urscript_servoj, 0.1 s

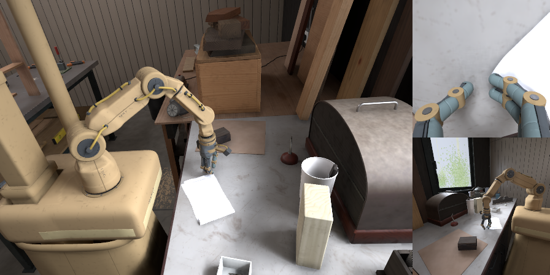R joints -33 56 89 -8 39 138, 362 203 20, 2 4 -100, -45 -89 -5, 17, tips 0 -16 122, 10 15 123, -10 15 123. Torso joints 526. Camera 436 -550 644, -9 84 -54, 99 5 -9
servoj([-0.5734, 0.9700, 1.5491, -0.1314, 0.6743, 2.4034])
rq_move(214)
set_thumb([0.000, -0.016, 0.122])
set_index([0.010, 0.015, 0.123])
set_middle([-0.010, 0.015, 0.123])
set_torso([0.526])

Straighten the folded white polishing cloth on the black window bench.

servoj([-0.6020, 0.9794, 1.4789, -0.1478, 0.7408, 2.4092])
set_index([0.010, 0.016, 0.123])
